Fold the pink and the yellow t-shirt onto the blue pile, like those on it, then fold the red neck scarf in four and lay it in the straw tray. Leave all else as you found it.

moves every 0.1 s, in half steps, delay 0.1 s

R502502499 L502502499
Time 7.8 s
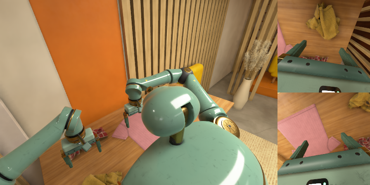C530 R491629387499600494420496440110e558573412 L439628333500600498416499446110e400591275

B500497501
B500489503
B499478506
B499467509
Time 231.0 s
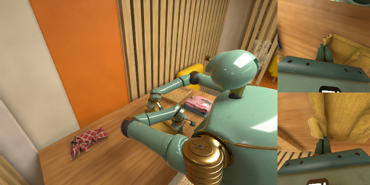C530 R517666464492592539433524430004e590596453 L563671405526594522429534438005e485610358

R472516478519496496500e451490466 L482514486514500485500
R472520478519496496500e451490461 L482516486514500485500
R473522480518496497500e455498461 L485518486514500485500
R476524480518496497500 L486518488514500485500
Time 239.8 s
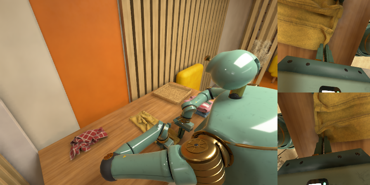C530 R559682400475595483429494570005e626629456 L534680382521596518565499424006e470621320

hold
R500492503 L498494504
R499472506 L495474506
R497462507 L496464505
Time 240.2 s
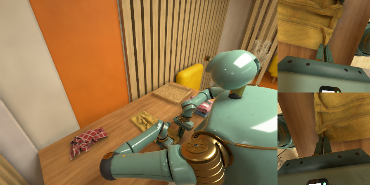C530 R559679401475595483429494571005e626628456 L533678383521596518566499424006e469620320

R496460505 L497462502
R496458505 L497460502
R496456505 L498456504
R497454507 L497452507
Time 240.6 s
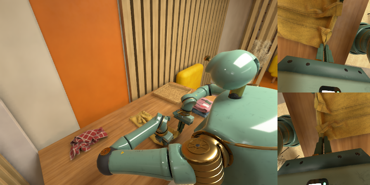C530 R558668402475595483429494571005e624623459 L532667384521596518566499425006e468615321

R497456507 L496452508
R497454507 L496450508
R499452506 L497450507
R497450507 L497448507
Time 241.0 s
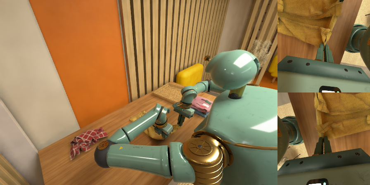C530 R558654404475595483430494571005e621614461 L531652385521596518566500425006e466605324

R499448508 L497448507
R499448508 L499446508
R497446507 L500444507
R497444507 L500442507
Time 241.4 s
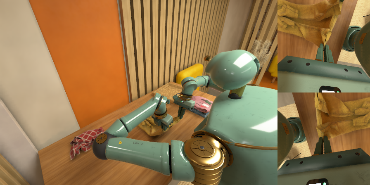C530 R557640406475595483429494571005e619605463 L531637387521596518566500424006e466597327

R499448506 L497448507
R500472503 L498472504
R500498500
hold
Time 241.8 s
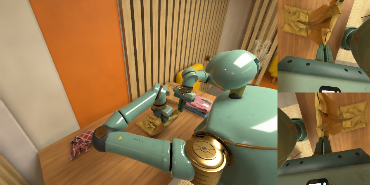C530 R557631406475595483429494571005e617600463 L530629388521596518566499425006e466592328

L502510499
hold
hold
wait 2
R484510519499500498500 L486512518499500498500
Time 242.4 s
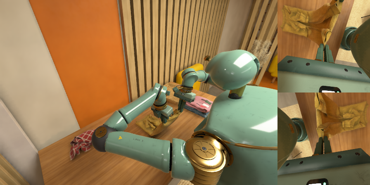C530 R557632407475595483429494571005e617600463 L530629388521596518566499424006e466592328

R471512538498500497500e500504500 L471514535496500498500
R465516544496500498500 L467518543496500498500
R466518541496500498500 L470518541498500497500
R467518540498500497500 L471520538498500497500
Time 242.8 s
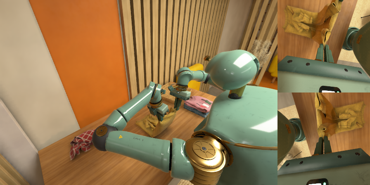C530 R551632413476595481429497571005e617601463 L525630395523596515565497424006e467592330

R467520540498500497500 L468522538498500497500
R467522540 L469524539
R467524540498500497500 L470526541497500500500
R467524543496500498500 L470526541496500498500
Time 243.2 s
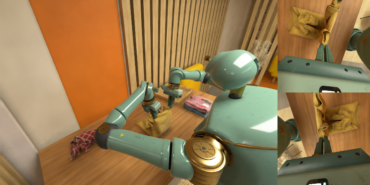C530 R544635422479595479429500571005e615600463 L518633403525596513565493424006e468593332

R467528543496500498500 L469528539498500497500
R467534540498502497500 L467534540498498497500
R467538540498502497500 L467538543496498498500
R469540539496500498500 L467540540496500498500
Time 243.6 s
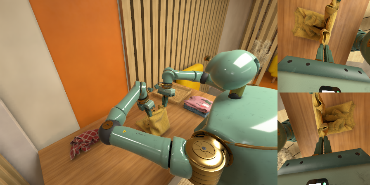C530 R536639432482595475429505571005e611600462 L511638413528596510565489425006e470594337

R469542539 L469540539498500497500
R468542535499500498500 L471544535498500497500
R469544532498500497500 L472546532498500497500
R470548534495500496500 L473548534496500498500
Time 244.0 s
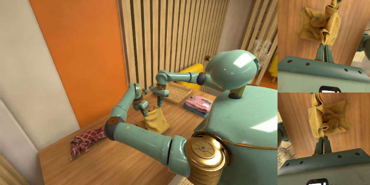C530 R529646440484595473429508570005e606602460 L504645421531595507565484425006e473596344

R471550535495500496500 L475550535496500498500
R472554532497500495500 L479552532497500495500
R472556530497500495500 L478554528497498495500
R476554525495500496500 L479550525495498496500
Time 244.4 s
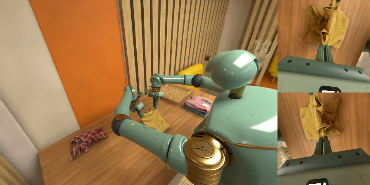C530 R522656448488594469430514570005e597603456 L498654429534594503564479426006e479600352

R481550521496502498500 L483546524495500496500
R487544516499502498500 L488544518
R489540513499500498500 L488540511497500500500
R490538510499500498500 L489538508
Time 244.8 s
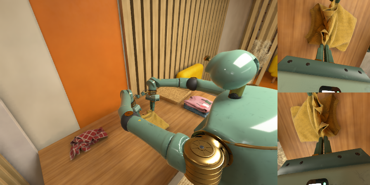C530 R518666453490593465431519569005e586606449 L494664434537593500563474427006e489604363

R491536509498500497500 L493538510499500498500
R494534509 L494536509499500498500
R496532505499500498500 L496530505497500500500
R498522501
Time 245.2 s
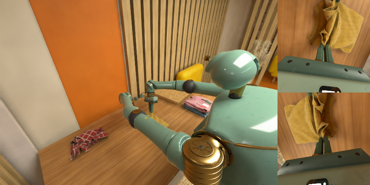C530 R516671455492593463431521569005e580608444 L492670436539592498563472427006e496606368

L500512500500500500500
R500508500
hold
hold
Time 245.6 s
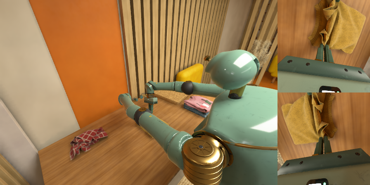C530 R516673455493593463431522569005e578608442 L491671436539592498563471427006e501607371

hold
R498506501504500502506 L500506503502500503505
R498506504506500505517 L498506504506500505516
R498504504507500507500 L495502503507500507500
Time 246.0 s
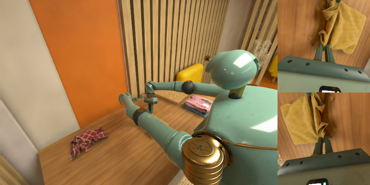C530 R515672456491593465431520569022e579608443 L491671437538593499563473427021e499607370

R495498503507500507505 L495498506507500507506
R494486509509500509500 L491488509510500507500
R495476513514500512505 L487478506515500511504
R498468511515500514500 L488468504516500513500
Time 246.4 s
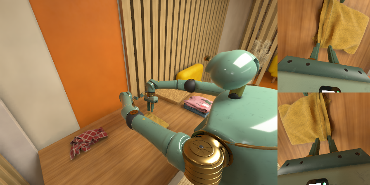C530 R514669458486595471430511570032e584607448 L489667438532595505564483425032e491605365

R500464507514500512500e539494527 L489460498514500512500
R504470499510500507500 L486462488507500510500
R508476487508500501504 L483468473501500509500
R514478475506500498500 L480470458499500508500
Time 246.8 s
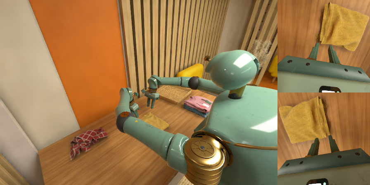C530 R514660459478596481429498571036e592605454 L486657437523597513565495424032e482600356

R522480465505500497500 L475472444496500508500
R527482459505500497500 L473474434496500508500
R530486452506500498504 L471474428497500507500
R529492450506500498500 L470474426495500506500e467482433
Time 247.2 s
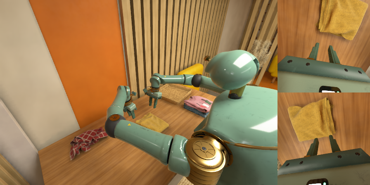C530 R519654451480597485429496571040e598603457 L481649424516598512566498425032e473594345

R527498451505500497500 L470476426495500506500
R522504452507500495500 L474478432495500506500
R520510449508500494504 L478478435493500507500
R520516442510500493500 L478478435492502506500
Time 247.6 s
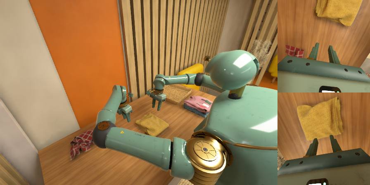C530 R524652441482598491429493571044e602601459 L474642409511599509566500425032e467590330

R517520434511500495500 L477480433492502506500
R512520430511500495500 L477482430492500506500
R512524430510500493504 L479482432492500506500
R511528429510500493500 L477484433492500506500
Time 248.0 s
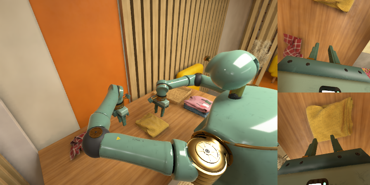C530 R528654427486599500429490570048e598601458 L469636394506600504566499425032e464584318

R510532431509500496500 L478486437492500506500
R506524457506500498500 L487496460495500503500
Re491510494
L500508500
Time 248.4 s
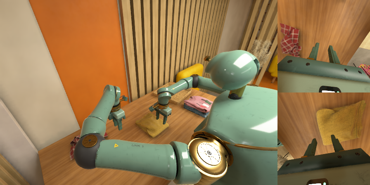C530 R530658415489599506429488570048e591603454 L466632383502600500566499425032e464581308

R501510502
hold
hold
hold
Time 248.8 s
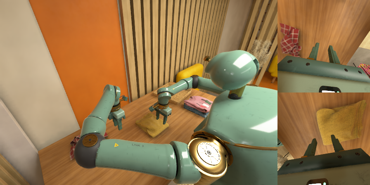C530 R530658416489599505429488570048e592603454 L466632383502600500566498425032e464581309

hold
L500508497
hold
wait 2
R503548498501500502500
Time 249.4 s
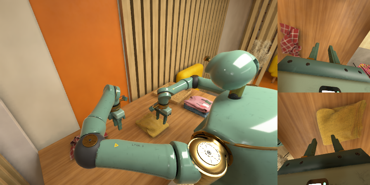C530 R530658416489599505429488570048e592603454 L465632383502600500566498425032e464581308

R505584497504500502500
R503586498505500504500
R500572497505500507500
R500556497
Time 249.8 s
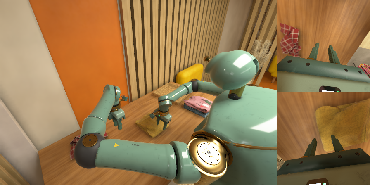C530 R530672416487599508429485569048e592610453 L465632383502600500566498425032e464581308

R503546500
R503538500
R500532500
R500526500
